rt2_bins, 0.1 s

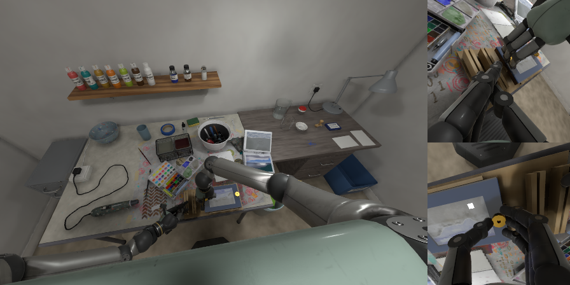R 404 -9 50, 0 0 -100, 15 99 0, 19, tips 0 -18 145, 23 11 145, 0 18 147, -23 11 145. L 359 100 75, 56 -69 -46, -54 -72 43, 0, tips 0 -22 143, 23 -3 154, 0 -32 158, -23 -8 155. Base. Head -9 52. Camera 127 -11 888, 61 -9 -78, -15 -99 0

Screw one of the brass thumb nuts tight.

0 128 128 129 126 127 87 248 128 128 128 128 128 128 128 128 128 128 128 128 128 128 128 128 128 128 255 128 128 128 128 128 128 128 128 128 128 128 128 128 128 128 128 128
